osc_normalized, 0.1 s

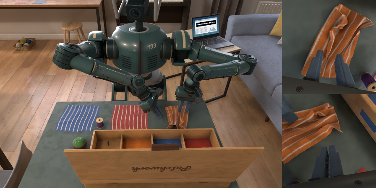R 339 96 46, 18 54 -82, 95 -31 0, 4. L 309 209 56, 0 -13 -99, 0 -99 13, 24. Base. Camera 1060 -9 746, -79 1 -62, 2 100 0

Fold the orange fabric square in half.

[0.000, -0.002, -0.009, 0.000, 0.000, 0.000, 0.87, 0.003, -0.006, -0.043, 0.000, 0.000, 0.000, 0.57, 0.000, 0.000, 0.000]
